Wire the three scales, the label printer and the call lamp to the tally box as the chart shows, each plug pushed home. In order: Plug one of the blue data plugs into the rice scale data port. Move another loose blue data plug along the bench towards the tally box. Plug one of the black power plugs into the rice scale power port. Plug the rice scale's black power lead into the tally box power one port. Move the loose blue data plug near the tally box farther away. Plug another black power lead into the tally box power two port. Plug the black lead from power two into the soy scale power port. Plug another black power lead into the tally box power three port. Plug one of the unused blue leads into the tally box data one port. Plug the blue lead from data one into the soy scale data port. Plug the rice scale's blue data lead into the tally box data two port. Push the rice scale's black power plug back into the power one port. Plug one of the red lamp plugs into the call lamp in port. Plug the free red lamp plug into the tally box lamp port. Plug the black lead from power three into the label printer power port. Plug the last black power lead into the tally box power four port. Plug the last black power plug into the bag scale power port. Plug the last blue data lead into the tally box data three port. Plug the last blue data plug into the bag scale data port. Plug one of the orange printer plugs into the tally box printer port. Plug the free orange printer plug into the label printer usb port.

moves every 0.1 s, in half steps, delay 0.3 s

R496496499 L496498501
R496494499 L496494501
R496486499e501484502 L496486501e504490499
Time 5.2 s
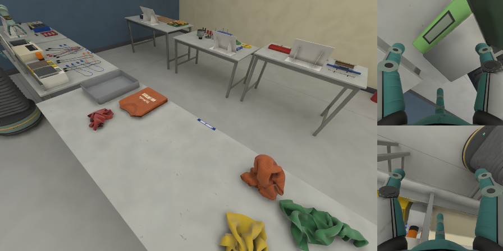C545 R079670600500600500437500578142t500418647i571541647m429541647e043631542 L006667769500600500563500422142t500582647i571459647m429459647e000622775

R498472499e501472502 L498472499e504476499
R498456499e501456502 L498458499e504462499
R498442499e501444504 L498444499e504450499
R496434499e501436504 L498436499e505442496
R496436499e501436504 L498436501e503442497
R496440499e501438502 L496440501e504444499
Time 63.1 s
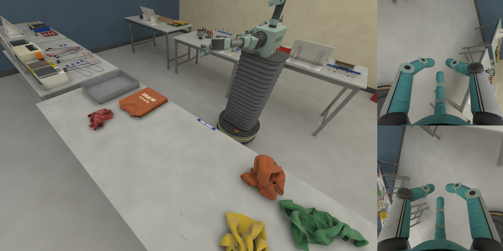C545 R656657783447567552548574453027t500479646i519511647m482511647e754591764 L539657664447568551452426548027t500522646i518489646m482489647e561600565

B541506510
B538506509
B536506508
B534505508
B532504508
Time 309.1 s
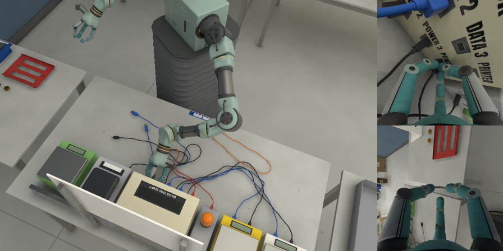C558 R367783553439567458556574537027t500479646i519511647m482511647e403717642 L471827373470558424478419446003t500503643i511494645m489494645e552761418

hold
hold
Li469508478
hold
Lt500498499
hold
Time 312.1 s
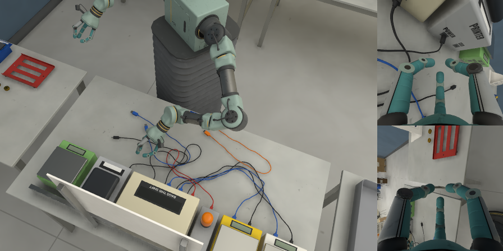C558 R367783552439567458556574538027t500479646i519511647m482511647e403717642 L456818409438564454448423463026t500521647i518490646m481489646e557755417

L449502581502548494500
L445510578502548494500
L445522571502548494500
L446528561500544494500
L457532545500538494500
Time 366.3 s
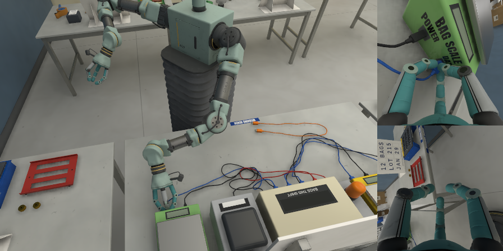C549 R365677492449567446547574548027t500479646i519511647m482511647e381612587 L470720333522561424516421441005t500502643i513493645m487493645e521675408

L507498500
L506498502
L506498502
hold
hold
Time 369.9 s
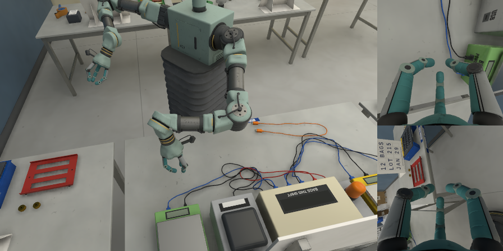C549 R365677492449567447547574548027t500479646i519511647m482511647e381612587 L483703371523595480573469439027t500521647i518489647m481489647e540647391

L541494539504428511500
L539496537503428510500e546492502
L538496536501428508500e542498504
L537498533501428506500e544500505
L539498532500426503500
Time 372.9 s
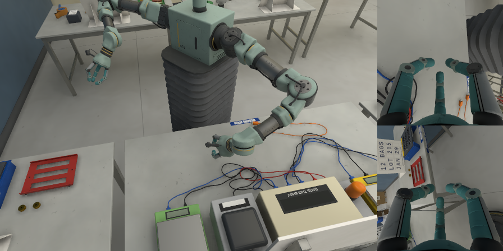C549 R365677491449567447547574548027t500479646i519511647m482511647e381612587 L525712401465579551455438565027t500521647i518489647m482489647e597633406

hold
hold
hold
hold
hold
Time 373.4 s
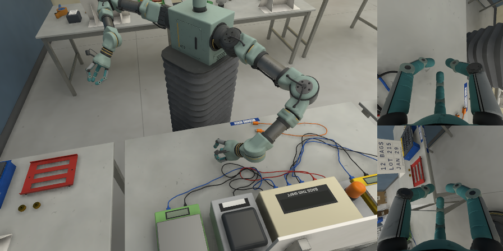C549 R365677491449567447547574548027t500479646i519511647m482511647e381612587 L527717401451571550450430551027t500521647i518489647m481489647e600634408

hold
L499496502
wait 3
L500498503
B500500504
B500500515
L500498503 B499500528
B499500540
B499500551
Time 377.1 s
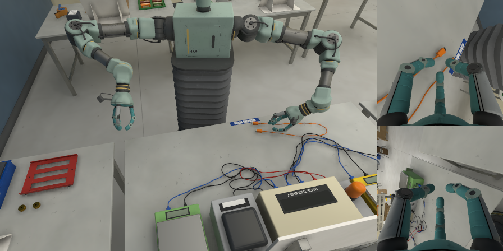C549 R420677407495567426505574567027t500479646i519511647m482511647e372612491 L601718441430571507429430508027t500521647i518489647m482489647e654634491

L456540505
L472534504
L485522504
hold
hold
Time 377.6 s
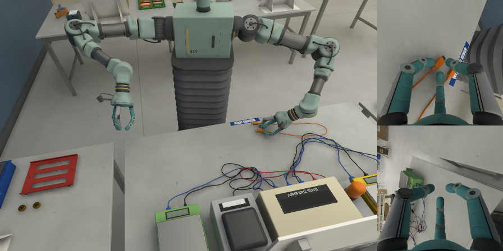C549 R420677407495567426505574567027t500479646i519511647m482511647e372612491 L590727441430571509430429509027t500521647i518489647m482489647e652641486

Li502497501
Lt500495500i497500501m503500501
hold
Lt500495500i497499501m504499501
Lt500495500i500497501m500497501
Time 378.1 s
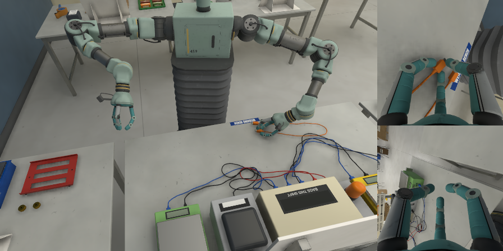C549 R420677407495567426505574567027t500479646i519511647m482511647e372612491 L588729442430571509430430509023t500521647i517492646m483492646e651642485

Lt500495500
Lt500495500
Lt500495500
Lt500495500
L500494503t500497498i496500499m505500499
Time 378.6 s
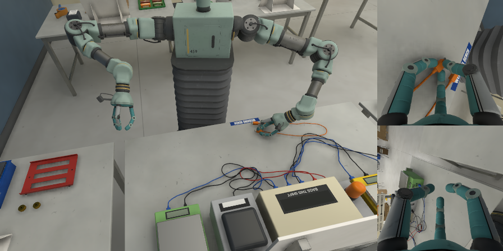C549 R420677407495567426505574567027t500479646i519511647m482511647e372612491 L588729441430571509430430509015t500513647i515494646m485494646e651642485

L500484503t500491494i487505494m513505494
L502470501t500486491i480510488m520510488
L504452501t500487492i478511486m522511486
L507444500t500491494
L510446500t500492496i479509487m522509487
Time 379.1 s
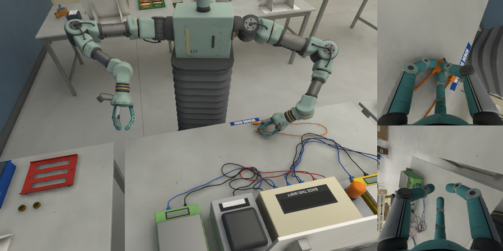C549 R420677407495567426505574567027t500479646i519511647m482511647e372612491 L588729442430571509430430509009t500506644i514494646m486494646e652642485

L509458502i478509487
L507472500i478508487
Lt500492495m522508486
hold
hold
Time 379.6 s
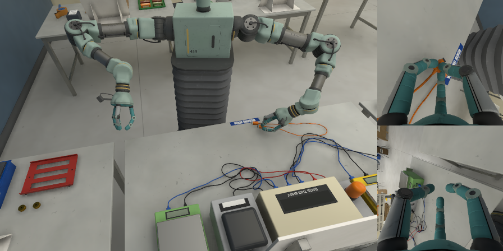C549 R420677407495567426505574567027t500479646i519511647m482511647e372612491 L589720441430571509429430509006t500505644i514495645m486495645e653637489

L499498502
L499496502498502499500t500493496i477508486m523507486
L497492500498508493500
L497484498495514486500
L496476495494526475500
L496470492491536468500
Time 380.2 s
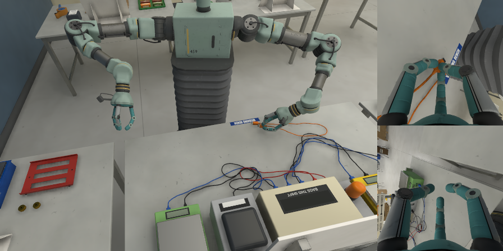C549 R420677407495567426505574567027t500479646i519511647m482511647e372612491 L590719441430571509430430509006t500505643i513495645m486495645e654636489

L497466488489546464500t500494497i476507486m524507486
L499466484488552463500
L502468481484558465500i476506486
L502472481483562470500m524506486
L502474481482564474500
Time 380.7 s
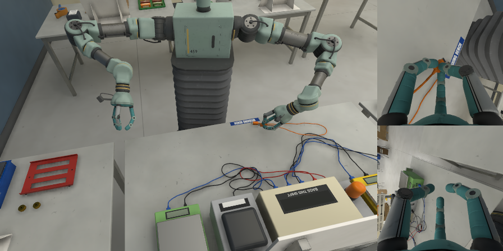C549 R420677407495567426505574567027t500479646i519511647m482511647e372612491 L589715440444581517423442526006t500505644i513495645m486495645e653636485

L503476482482564477500m524505486
L503478480482566481500t500495497
L503482480484568485500
L502484477484568488500t500495498i477506486
L501486478484570491500t500496498
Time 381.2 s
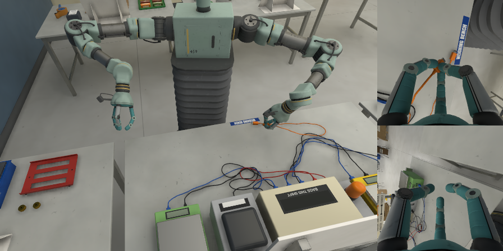C549 R420677407495567426505574567027t500479646i519511647m482511647e372612491 L591710436471592524431462562006t500504644i513494645m486495645e649636476

L503486480486570492500i476506486e482494464
L503488480486570495500e483494467
L503488480488570496500m525505485e486500475
L502488481490570497500e485506476
L500488480488570499500t500497498e486506479
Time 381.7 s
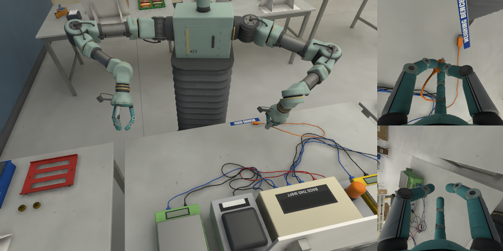C549 R420677407495567426505574567027t500479646i519511647m482511647e372612491 L592707432490597523465475591006t500504644i513494645m486495645e645637468

L498490479490570500500
L497490478492570501500t500497499
L497490478494570501500i476505485
L495490476496570499500t500497499
L495490476497570500500
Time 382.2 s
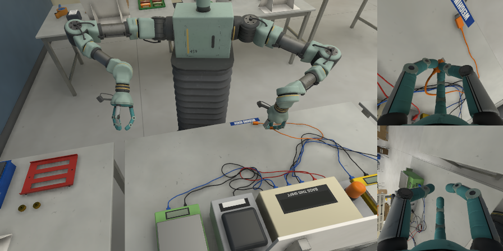C549 R420677407495567426505574567027t500479646i519511647m482511647e372612491 L592706427501599517511483598006t500505644i513494645m487495645e643637464

L495490474497570500500t500498499i475505485
L493490472497570500500m526504484
L491492473500570500500
L491492473501572498500
L489492472501572498500
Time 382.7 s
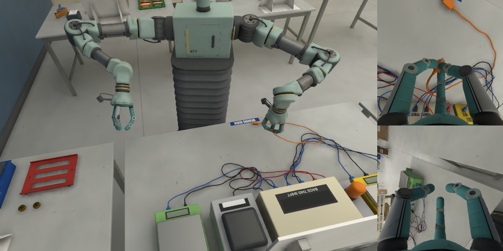C549 R420677407495567426505574567027t500479646i519511647m482511647e372612491 L592704422508599512556486582006t500505644i513494645m487495645e640638461

L486492469501572496500
L484492468501570496500
L481492468500570493500
L481492466502570491500
L477492465500570490500
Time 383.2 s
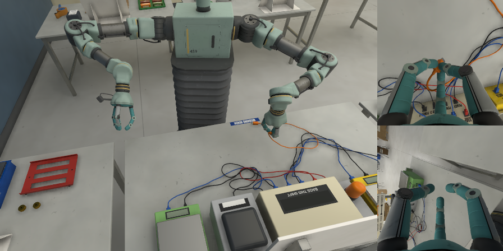C549 R420677407495567426505574567027t500479646i519511647m482511647e372612491 L590703416513599507588485546006t500505644i513494645m487495645e637640456

L473492462498570489500e463522467
L469492461500570487500
L467494457498570486500
L465494456496568485500
L462494454493568482500
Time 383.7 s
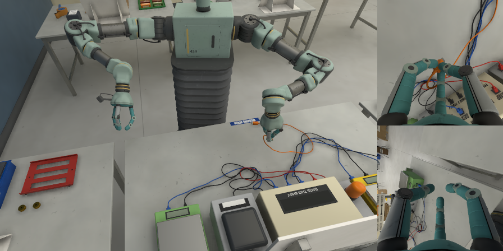C549 R420677407495567426505574567027t500479646i519511647m482511647e372612491 L586702408520598500598480500006t500505644i513494645m487495645e631642450

L459494451490568483500
L456494449487568480500
L455494446484566481500
L456494442483564480500e458548486
L456496439479564482500e465550493
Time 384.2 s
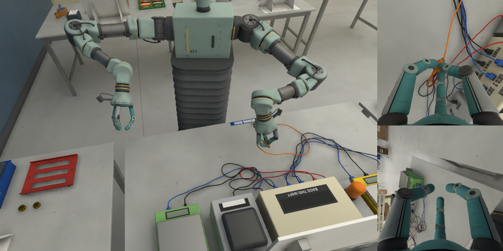C549 R420677407495567426505574567027t500479646i519511647m482511647e372612491 L579701399527595486584469456006t500505644i513494645m487495645e623646444

L458496436474562481500e467556500
L459498431470562480500e474552505
L461498423464558481500e480546507
L466502412460554480500
L475506401458548483500
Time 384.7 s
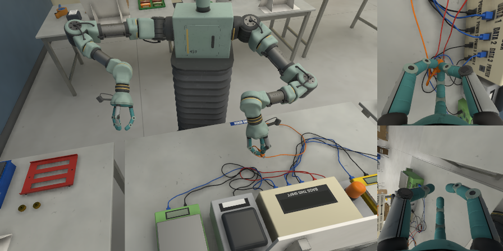C549 R420678407495567426505574567027t500479646i519511647m482511647e372612491 L570701386528588462553453429006t500505644i513494645m487495645e616654441

L484512395460540487500
L493514397466530492500
L501518406474520495500
L506518422482512497500
L509516442
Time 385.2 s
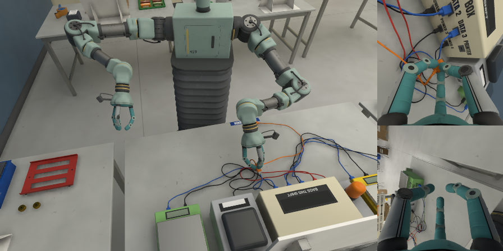C549 R420677407495567426505574567027t500479646i519511647m482511647e372612491 L563701367520572434521431431006t500505644i513494645m487495645e612661443

L508510463
hold
hold
hold
hold
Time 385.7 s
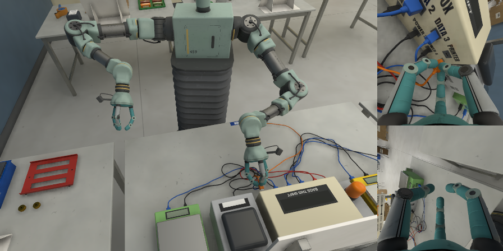C549 R420677407495567426505574567027t500479646i519511647m482511647e372612491 L563705352515564424512423438006t500505644i513494645m487495645e609662441

hold
hold
L503496502
Li474504485
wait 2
L501500498493502500500t500497499i469508479m531508479
L502502494486502499500t500495497i468509476m533509476
L503504492486502499500i468509477
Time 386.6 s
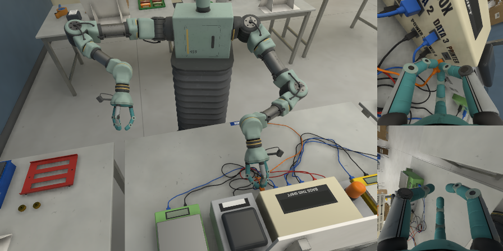C549 R420677407495567426505574567027t500479646i519511647m482511647e372612491 L563705351515563424512423438006t500505644i513494645m487495645e609662441

L504502491i469507479m531508478
L506500489t500496498
L504498488498500499500
L503498490
L503496490t500497498m532507478
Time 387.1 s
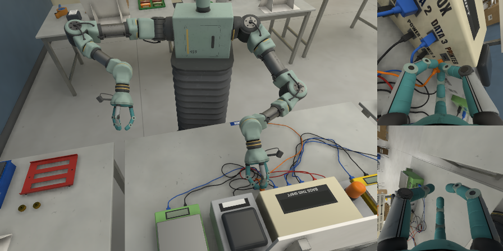C549 R420677407495567426505574567027t500479646i519511647m482511647e372612491 L564706349515558420512419443006t500504644i513495645m487495645e609664442

L504498491t500497499
L506496489
L506498489
L505496486
L506498485
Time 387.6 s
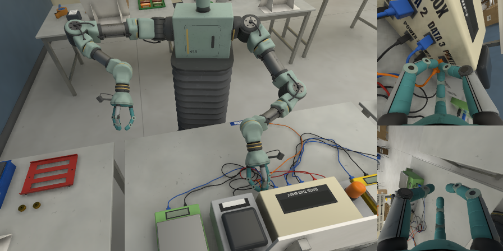C549 R420677407495567426505574567027t500479646i519511647m482511647e372612491 L564706347515558420511418443006t500504644i513495645m487495645e608663441

L508498483
L509500482
L509500482
hold
L508498489i468507479
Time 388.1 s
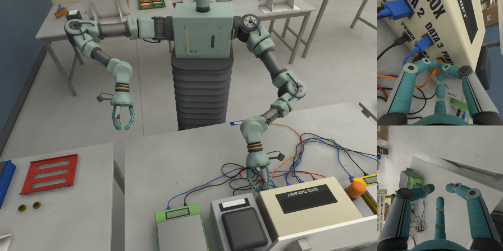C549 R420677407495567426505574567027t500479646i519511647m482511647e372612491 L564705346515558420511419443005t500504644i513494645m487494645e607663440

L506498495
L506498502
L505498504
L504498505
hold
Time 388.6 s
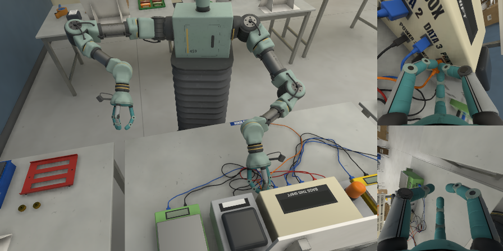C549 R420677407495567426505574567027t500479646i519511647m482511647e372612491 L564706345515558420511419443005t500503643i513493645m487494645e607662440

hold
hold
L504496505t500499499i477510485m524510484
Lt500499500i491502496m510502496
L501496508t500501500i500499500m500499500
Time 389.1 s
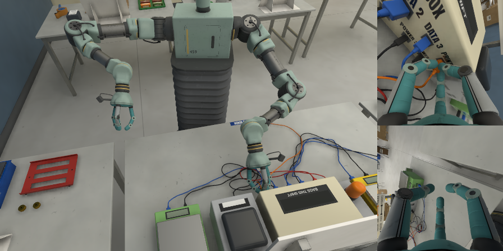C549 R420677406495567426505574567027t500479646i519511647m482511647e372612491 L564706345515558420511418443006t500503644i513494645m487494645e607663440

L500494513t500501500i501498500m499498500
L499486524503500500500t500503500i502498500m498498500
L494478538507498500500t500504500i503497500m498498499
L489466557516496502500t500513501i506495501m495495500
L486458575524490505500t500513502i505496501
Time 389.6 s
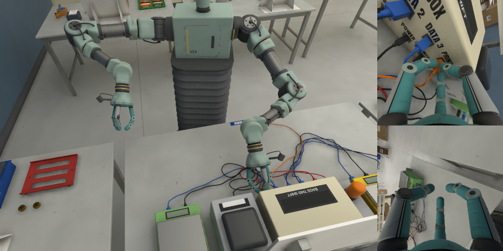C549 R420677406495567426505574567027t500479646i519511647m482511647e372612491 L564705346515558420511418443010t500505644i515493645m484493646e608663441

L486454595534480508500i502499501m498497501
L488456609543470513500t500505501i499500501m502500501
L493462612551462516500e487470478
L500470610551454519500m502501500
L506480602547448521500t500501500
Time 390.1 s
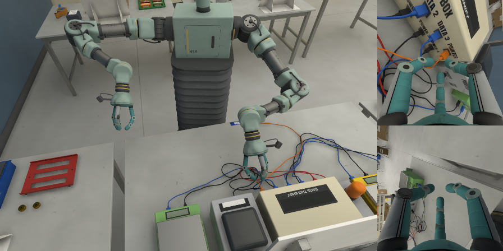C549 R420677407495567426505574567027t500479646i519511647m482511647e372612491 L562699359518568429518427434028t500519646i520489646m479489646e610661441

L509486594542442521500
L512494587536438522500
L517496580530434523500
L521500576524430521500
L523500572520428520500
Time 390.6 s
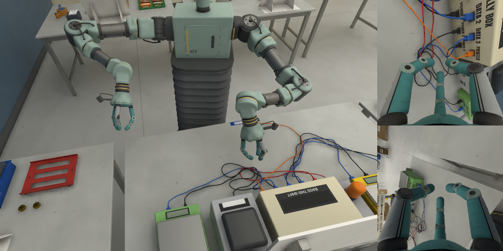C549 R420677407495567426505574567027t500479646i519511647m482511647e372612491 L563696380525589461549454426026t500521646i518489647m482490646e609655438

L524500568516428519500
L525500564512428517500
L524500561508426516500
L525502559506426515500
L527502558503426512500
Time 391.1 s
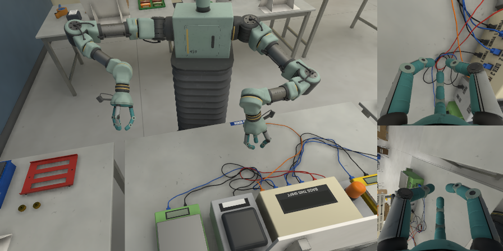C549 R420677407495567426505574567027t500479646i519511647m482511647e372612491 L566696395523596486584473452026t500521646i518489647m482490646e614645437

L528502556502426511500e538486526
L530502553501426508500e537490528
L530504553501426508500
L529504552501426506500
L527504551499426504500
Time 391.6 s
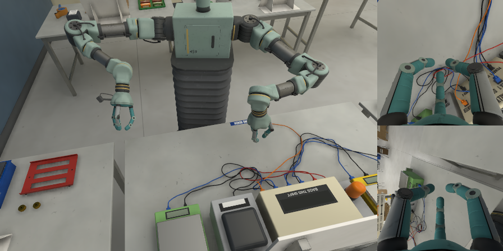C549 R420677407495567426505574567027t500479646i519511647m482511647e372612491 L571697407518598499598482499026t500521646i518489647m482490646e622639441

L525504549499426502500
L525504549500426500500
L524504548502424501500
L525506546503424500500
L525506546503426500500
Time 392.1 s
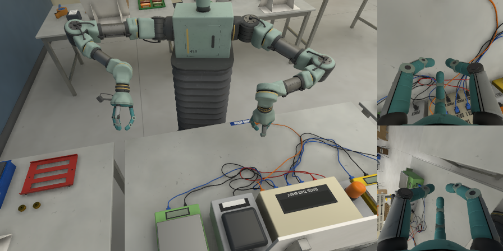C549 R420677407495567426505574567027t500479646i519511647m482511647e372612491 L577698416513599507587486547026t500521646i518489647m482490646e629637447

L526508545504426498500
L527508543505426496500
L526508542507426498500
L526506542508426496500
L526506542510426497500
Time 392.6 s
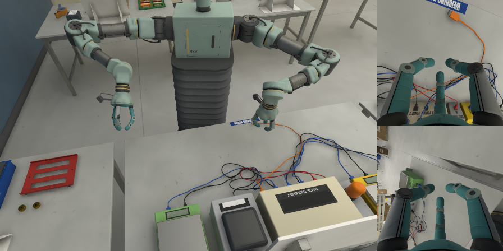C549 R420677407495567426505574567027t500479646i519511647m482511647e372612491 L582700425508599514552484584026t500521646i518489647m482490646e636634454

L526508542511426498500
L527508543513426500500
L527510543514426501500
L527510541515428504500
L527512541516428505500
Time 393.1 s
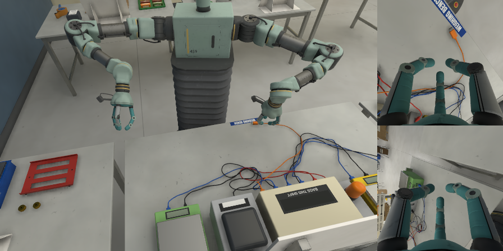C549 R420677407495567426505574567027t500479646i519511647m482511647e372612491 L587702434501598522505478597026t500521646i518489647m482490646e641632461

L527514541518428506500
L527516541518428509500
L527516541517430510500
L527518541518430513500
L528520539517430518500
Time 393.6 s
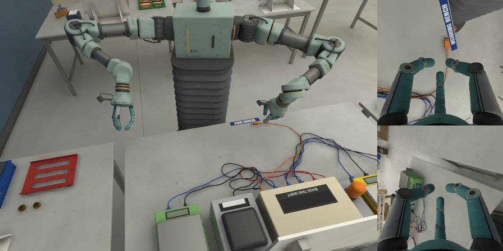C549 R420677407495567426505574567027t500479646i519511647m482511647e372612491 L592704442485594530458467585026t500521646i518489647m482490646e648631472

L528522539517430520500
L527526538518432523500
L522528537515434526500
L519532534514436528500
L514534531511442528500
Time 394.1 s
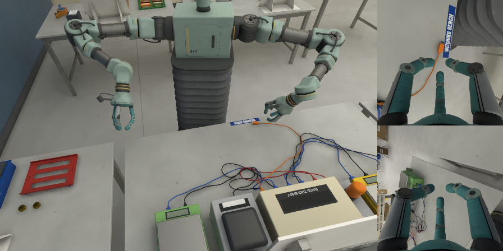C549 R420677407495567426505574567027t500479646i519511647m482511647e372612491 L596709449461588528429452552026t500521646i518489647m482490646e654630486

L514536525507450528500
L508532519505460524500
L508528513503470520500
L504518508
hold
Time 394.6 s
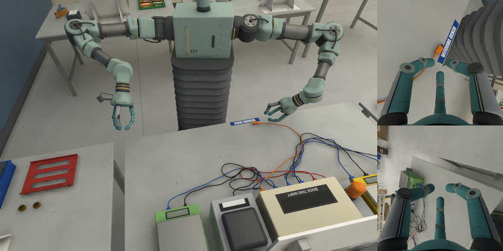C549 R420677407495567426505574567027t500479646i519511647m482511647e372612491 L599715455436576515426434517026t500521646i518489647m482490646e656628498

hold
L498498503
hold
hold
hold
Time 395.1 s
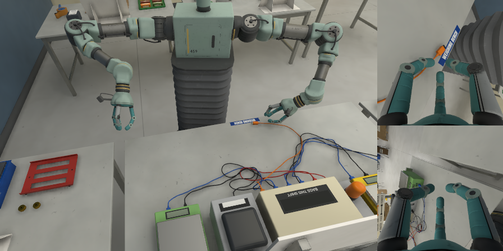C549 R420677407495567426505574567027t500479646i519511647m482511647e372612491 L599718456430571508430429509026t500521646i518489647m482490646e657628500

hold
hold
L496498502
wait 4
L486504502500496500500
L472512501500494500500
L454524501500492500500
L444534501500492500500
